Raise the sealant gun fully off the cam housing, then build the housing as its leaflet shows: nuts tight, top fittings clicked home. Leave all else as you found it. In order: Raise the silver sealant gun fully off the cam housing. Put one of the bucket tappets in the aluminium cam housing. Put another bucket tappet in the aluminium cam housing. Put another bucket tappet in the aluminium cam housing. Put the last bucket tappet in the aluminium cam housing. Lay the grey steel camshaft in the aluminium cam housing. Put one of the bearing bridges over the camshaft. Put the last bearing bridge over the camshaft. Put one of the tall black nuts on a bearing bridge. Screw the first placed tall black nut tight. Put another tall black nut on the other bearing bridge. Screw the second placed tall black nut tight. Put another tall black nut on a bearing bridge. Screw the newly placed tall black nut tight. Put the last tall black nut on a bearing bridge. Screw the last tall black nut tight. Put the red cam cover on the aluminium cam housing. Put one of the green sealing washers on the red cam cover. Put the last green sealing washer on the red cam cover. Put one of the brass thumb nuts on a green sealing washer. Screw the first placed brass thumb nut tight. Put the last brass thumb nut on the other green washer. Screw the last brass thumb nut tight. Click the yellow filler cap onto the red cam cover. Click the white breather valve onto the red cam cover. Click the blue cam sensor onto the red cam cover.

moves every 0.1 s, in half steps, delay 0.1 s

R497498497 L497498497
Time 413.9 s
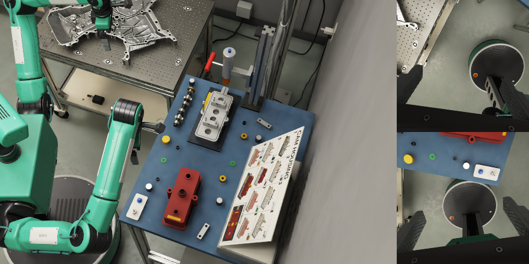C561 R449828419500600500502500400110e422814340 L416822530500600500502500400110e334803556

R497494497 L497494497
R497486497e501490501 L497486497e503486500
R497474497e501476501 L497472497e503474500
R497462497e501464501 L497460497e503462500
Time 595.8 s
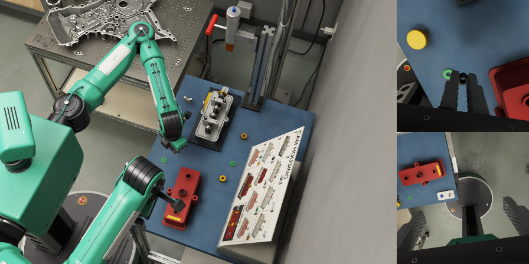C561 R468785351500600500466500406110e414770287 L477892450500600499572499431012e442828536

L558464586503428500500
L560464587503428500500
L560464587500428500500
L558466586501428499500
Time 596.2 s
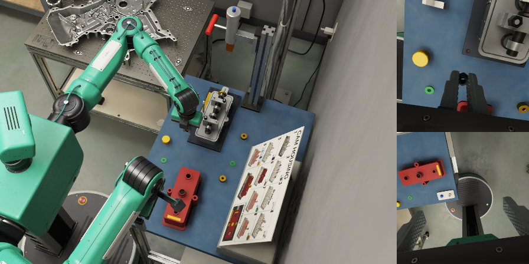C561 R468785351500600500466500406110e414770287 L490885469500600500597500477012e432828541

L554466585501428499500
L554464585501428499500
L551466579501434499500
L548470573503436500500
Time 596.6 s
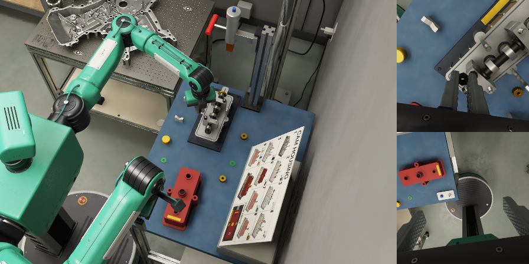C561 R468785351500600500466500406110e414770287 L503878487500600500596500529012e428828543

L543482565501442499500
L539494561501448499500
L531512548501460499500
L524526535501472499500
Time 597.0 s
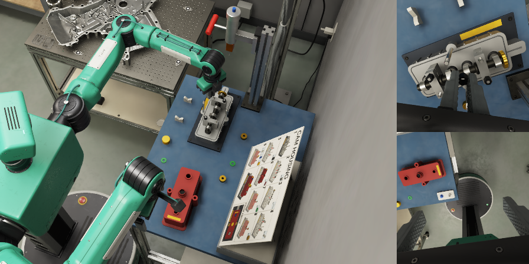C561 R468785351500600500466500406110e414770287 L512875502500600500575500566012e429828543

L513534518500484500500
L504532507500492500500
L500524500
L499516499
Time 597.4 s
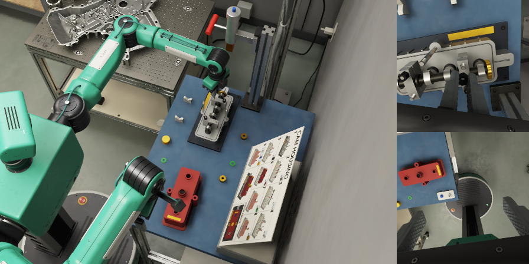C561 R468785351500600500466500406110e414770287 L516881507499600500564500577012e430828542

L497508497
hold
hold
L497498500
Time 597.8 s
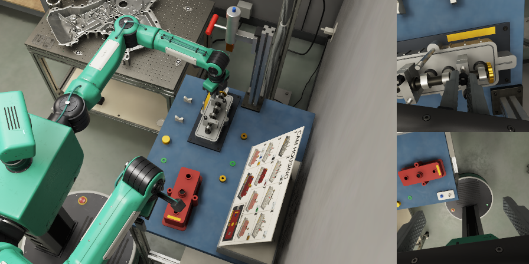C561 R468785351500600500466500406110e414770287 L516884507499600500564500577012e430828542

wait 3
L496500499
L494502500
L494504500500500497500
L496506499
L496508499
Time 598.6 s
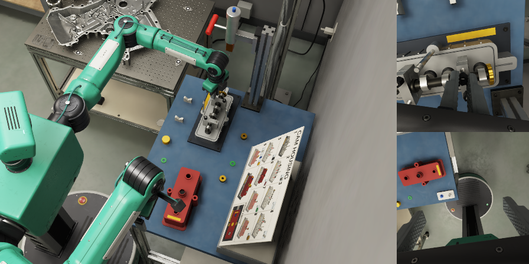C561 R468785351500600500466500406110e414770287 L516885507500600500564500577012e430828543

L497508497
L497506497
L499506499
L497510497
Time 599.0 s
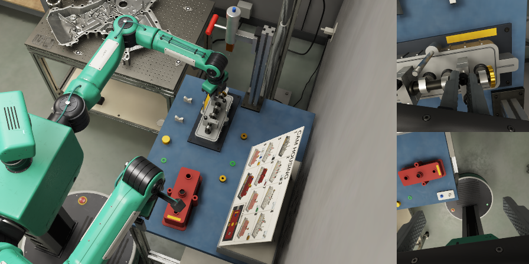C561 R468785351500600500466500406110e414770287 L516887507501600500564499577012e429828543

L497510497
L497508497500500500500
L497512497
hold
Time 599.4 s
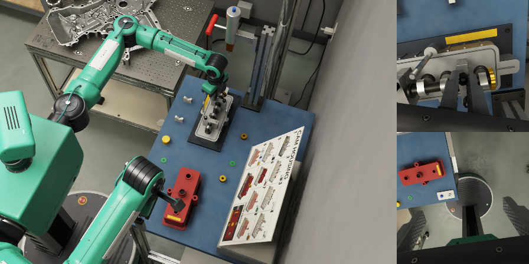C561 R468785351500600500466500406110e414770287 L516888507501600500564499577012e429828543

L497498497
hold
hold
hold
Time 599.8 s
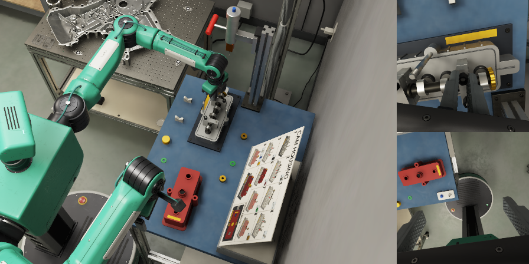C561 R468785351500600500466500406110e414770287 L516888507500600500564500577012e429828543

hold
hold
L499498496500544500500
L499498496500588500500
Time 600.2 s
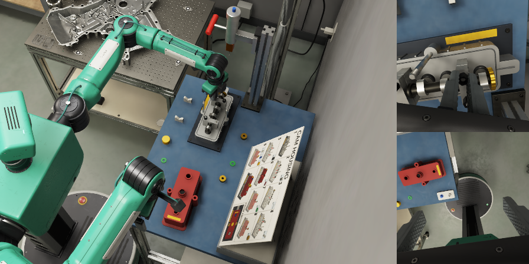C561 R468785351500600500466500406110e414770287 L516888507500600500564499577012e429828543

L499498496500610500500
L499498496500612500500
L500498497500610500500
L500498497500610500500
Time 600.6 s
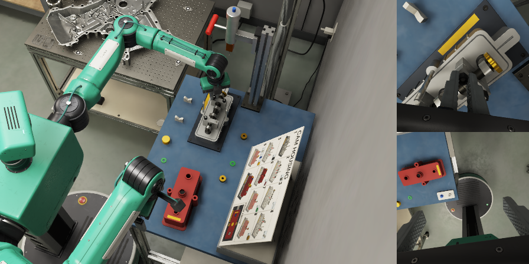C561 R468785351500600500466500406110e414770287 L516889507500600500598500517012e429828543

L500498497500610500500
L500498497500612500500
L500498497499610499500
L501498496499610499500
